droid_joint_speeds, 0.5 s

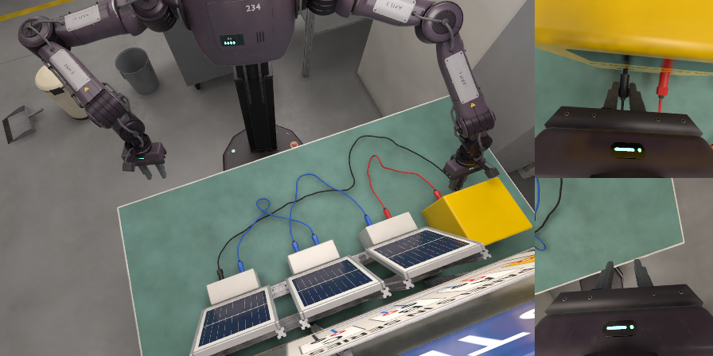R joints 61 83 -69 126 -74 -17 130, 406 -326 203, 26 0 -97, -1 -100 0, 36. L joints 76 68 -121 51 -29 18 104, 491 662 57, 34 9 -94, 25 -97 0, 18. Torso joints 882. Base. Camera 825 44 1092, -38 -2 -92, 8 99 -6

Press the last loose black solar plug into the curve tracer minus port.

[0.00, -0.01, 0.00, -0.01, -0.01, 0.00, 0.00, 0.67, -0.05, -0.13, 0.01, -0.20, 0.00, 0.10, 0.02, 1.00, 0.000, 0.000, 0.000, 0.002]
